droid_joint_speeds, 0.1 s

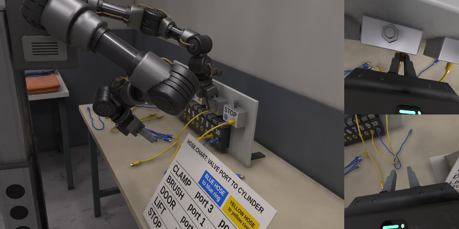R joints 61 30 -124 136 -39 -98 150, 347 -166 196, 69 13 -71, 18 -98 0, 30. L joints 77 -2 -102 51 -64 -20 152, 657 51 197, 32 6 -94, 17 -99 0, 14. Torso joints 943. Base. Camera 155 -1164 687, 24 90 -37, 97 -25 3

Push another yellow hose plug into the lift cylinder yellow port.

[0.00, 0.00, 0.00, 0.00, 0.00, 0.00, 0.00, 0.73, 0.00, 0.00, 0.00, 0.00, 0.00, 0.00, 0.00, 1.00, 0.000, 0.000, 0.000, 0.00]
